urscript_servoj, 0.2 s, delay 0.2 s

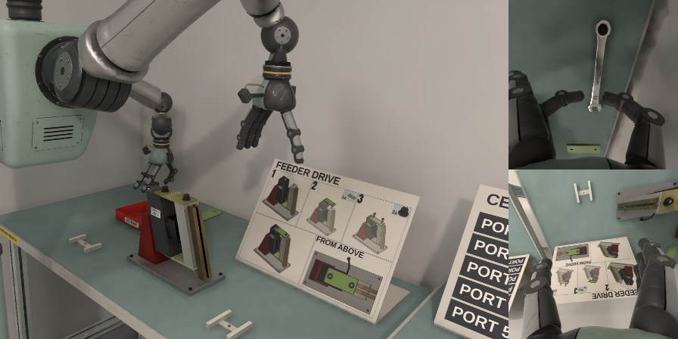R joints -12 126 23 124 -74 33 51, 405 -371 366, 0 0 -100, 0 100 0, 126, tips 0 -75 145, 23 74 147, 0 74 147, -23 74 147. L joints 89 34 -125 61 -58 16 -53, 627 357 44, 0 0 -100, 100 7 0, 24, tips 0 22 129, 23 -98 133, 0 -20 130, -23 -98 133. Torso joints 755. Base. Camera -320 -1013 598, 70 66 -28, 70 -71 6
servoj([-0.2133, 2.2051, 0.4015, 2.1686, -1.2881, 0.5722, 0.8816]) # right
rq_move(0) # right
set_thumb([0.000, -0.075, 0.145]) # right
set_index([0.023, 0.074, 0.147]) # right
set_middle([0.000, 0.074, 0.147]) # right
set_ring([-0.023, 0.074, 0.147]) # right
servoj([1.5615, 0.5854, -2.1852, 1.0669, -1.0073, 0.2758, -0.9316]) # left
rq_move(206) # left
set_thumb([0.000, 0.022, 0.129]) # left
set_index([0.023, -0.098, 0.133]) # left
set_middle([0.000, -0.020, 0.130]) # left
set_ring([-0.023, -0.098, 0.133]) # left
set_torso([0.755])
set_base([0.000, 0.000, 0.0000])

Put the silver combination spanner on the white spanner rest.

servoj([1.5372, 0.5678, -2.1859, 1.0359, -0.9917, 0.2793, -0.9348]) # left
rq_move(205) # left
set_index([0.023, -0.102, 0.129]) # left
set_middle([0.000, -0.020, 0.131]) # left
set_ring([-0.023, -0.102, 0.129]) # left
